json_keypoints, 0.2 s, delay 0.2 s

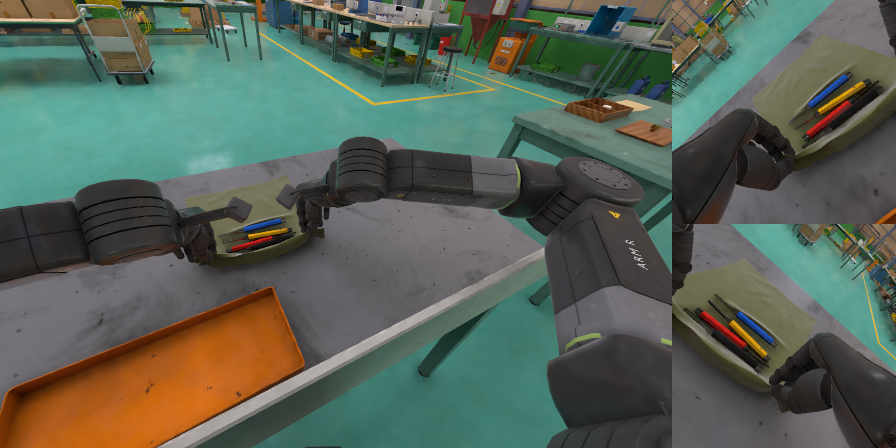R 519 -155 52, 3 5 -100, 99 17 4, 0, tips 16 39 124, 25 48 125, 3 46 125, -12 47 122, -28 49 110. L 512 40 51, 4 -4 -100, -100 7 -4, 0, tips 15 -43 122, 22 -56 126, 5 -53 125, -13 -49 122, -28 -50 109. Base. Camera 151 -36 428, 65 -32 -69, -39 -92 6
{"right": {"points": [515.0, -161.4, 172.1, 509.2, -157.0, 51.9, 528.9, -153.7, 52.7], "thumb": [15.9, 39.0, 124.4], "index": [24.8, 48.2, 125.1], "middle": [3.3, 46.4, 125.2], "ring": [-12.4, 47.1, 122.0], "little": [-27.7, 48.9, 109.5]}, "left": {"points": [506.6, 45.1, 170.4, 501.6, 40.9, 50.1, 521.6, 39.4, 51.0], "thumb": [15.4, -42.9, 122.5], "index": [21.6, -56.1, 125.6], "middle": [4.6, -53.0, 124.5], "ring": [-12.7, -48.8, 121.9], "little": [-27.6, -50.4, 109.1]}, "base": [0.0, 0.0, 0.000]}

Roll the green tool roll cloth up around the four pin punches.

{"right": {"points": [564.6, -157.6, 186.8, 559.3, -153.8, 66.5, 579.6, -150.4, 67.5], "thumb": [18.2, 65.2, 112.2], "index": [19.2, 35.1, 119.2], "middle": [4.9, 39.9, 121.1], "little": [-27.5, 49.8, 109.5]}, "left": {"points": [555.8, 48.2, 186.8, 552.0, 43.4, 66.5, 571.9, 41.9, 67.6], "thumb": [18.1, -61.7, 114.1], "index": [20.0, -40.9, 119.3], "middle": [4.6, -47.5, 121.7], "ring": [-12.7, -49.3, 121.9], "little": [-27.5, -50.4, 109.1]}, "base": [-0.1, 0.1, 0.000]}
